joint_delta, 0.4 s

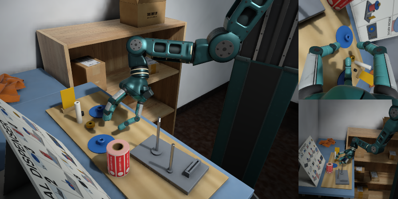R joints 62 16 74 34 -102 -9, 412 -324 926, 73 -16 -66, 24 -85 47, 50, tips 0 -33 153, 30 17 153, -29 17 153. Torso joints 827. Camera 827 84 1344, -72 -48 -51, -57 82 4

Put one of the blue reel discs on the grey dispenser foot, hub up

R457527498376486394491t500503500i496497500m503498500
